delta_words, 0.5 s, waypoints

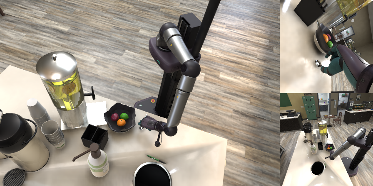R 111 1216 621, -13 92 37, -91 -26 32, 22, tips 15 21 125, 15 72 125, 7 44 74, -10 40 66, -21 39 60. Camera 1282, 6 81 59, 100 -7 0

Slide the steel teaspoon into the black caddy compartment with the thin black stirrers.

R left 5 down 42 away 16 close 1t500500499i500500500m500500501r500500500l500500500
